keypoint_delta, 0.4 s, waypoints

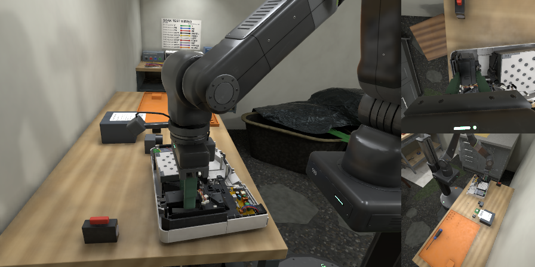R -11 298 375, 0 100 0, -24 0 97, 36. Camera 379, 2 41 91, 100 -5 0

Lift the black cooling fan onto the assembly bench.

R499491500498499511502499491
